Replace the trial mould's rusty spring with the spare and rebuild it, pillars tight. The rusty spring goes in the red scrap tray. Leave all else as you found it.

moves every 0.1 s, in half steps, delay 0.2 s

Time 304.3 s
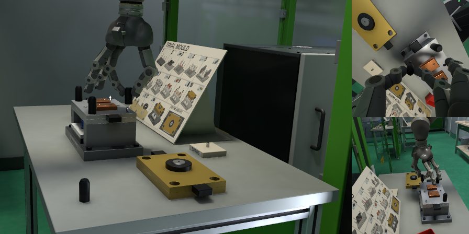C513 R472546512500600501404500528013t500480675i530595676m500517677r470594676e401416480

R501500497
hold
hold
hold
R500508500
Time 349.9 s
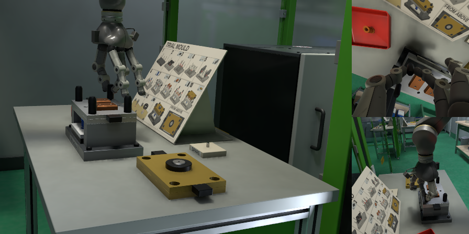C513 R455550549500600500550500413013t500481675i530595676m500517677r470595676e389411529

R500502500500612500500
R500502500500608500500
R500502500500574500500
R500502500500528500500
hold
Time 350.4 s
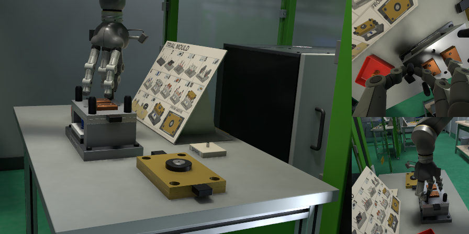C513 R455550549500600500461500408013t500481675i530595676m500517677r470595676e385413538

R500502500500500500500
hold
Rt500515494m500478490
Rt500506498m500490497
R500502500500498500500t500499500m500501500
R500502500500486500500t500498500m500502500
R500502500500468500500t500498500m500502500
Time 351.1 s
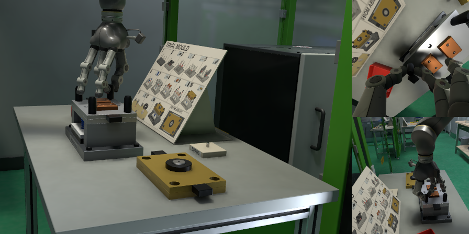C513 R455550549500600500457500410016t500479675i530595676m500519677r470595676e385413539

R500502500500438500500
R500500500500408500500
R500498500500392500500e517492456
R500498500501390502500
R500500500501390502500
